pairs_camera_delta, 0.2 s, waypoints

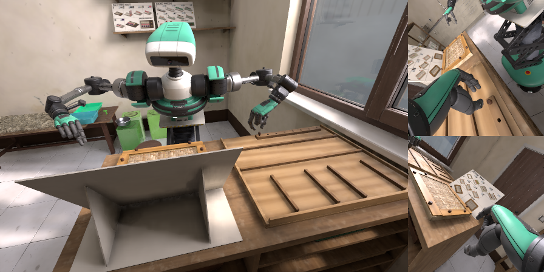R -491 22 740, 40 91 14, 63 -16 -76, 50, tips 15 2 124, 15 91 125, 6 44 74, -9 40 66, -21 40 59. L 254 -45 864, 4 87 49, 98 -12 15, 24, tips 15 -27 124, 24 -66 126, 7 -66 125, -10 -40 66, -21 -39 59. Base. Camera 476, -4 -87 -49

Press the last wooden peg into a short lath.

R: position x=+0 y=+1 z=+0 rotation rx=+0.1 ry=+0.0 rz=+0.0 grip=-1 thumb thumb_x=+0 thumb_y=+0 thumb_z=+0 index index_x=+0 index_y=+0 index_z=+0 middle middle_x=+0 middle_y=+0 middle_z=+0 ring ring_x=+0 ring_y=+0 ring_z=+0 little little_x=+0 little_y=+0 little_z=+0 | L: position x=+17 y=+3 z=+14 rotation rx=+0.5 ry=+0.2 rz=-0.2 grip=-1 thumb thumb_x=+0 thumb_y=+0 thumb_z=+0 index index_x=+0 index_y=+0 index_z=+0 ring ring_x=+0 ring_y=+0 ring_z=+0 little little_x=+0 little_y=+0 little_z=+0 | base forward=+0 left=+0 turn_left=+0.0
